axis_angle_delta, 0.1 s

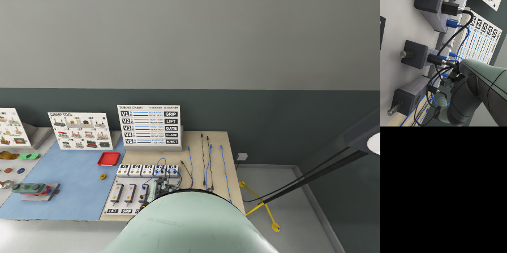R 352 116 86, 44 -80 -41, 87 49 0, 15, tips 22 32 129, 23 82 130, 8 51 88, -13 49 79. Base. Head 0 49. Camera 108 0 903, 66 0 -75, 0 -100 0

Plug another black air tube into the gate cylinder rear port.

position: 0.0 0.0 0.0; rotation: -0.95 -0.15 0.29 0.1; gripper: 1.6; thumb: 0.0 0.1 0.0; index: 0.0 0.2 0.1; middle: 0.0 0.2 0.2; ring: 0.0 0.0 0.0
base: 0.0 0.0 0.0
